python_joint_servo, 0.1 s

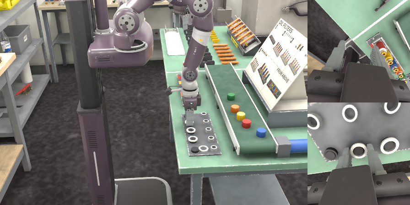R joints 8 45 53 96 0 -14 -7, 288 -219 888, -1 0 -100, -2 -100 0, 36. L joints 40 23 19 113 0 24 0, 321 409 1111, 1 1 -100, 64 -77 0, 57. Torso joints 903. Base. Camera 112 -1519 1683, 2 88 -47, 100 -4 -4
right.servo_j([0.137, 0.777, 0.933, 1.679, -0.006, -0.239, -0.115])
right.gripper.move(0.036)
left.servo_j([0.701, 0.403, 0.331, 1.981, -0.005, 0.417, -0.002])
left.gripper.move(0.057)
torso.move(0.903)
base.move(0.000, 0.000, 0.000)

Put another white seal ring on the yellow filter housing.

right.servo_j([0.139, 0.742, 0.930, 1.709, -0.003, -0.230, -0.119])
right.gripper.move(0.026)
left.servo_j([0.702, 0.402, 0.331, 1.981, -0.004, 0.417, -0.003])
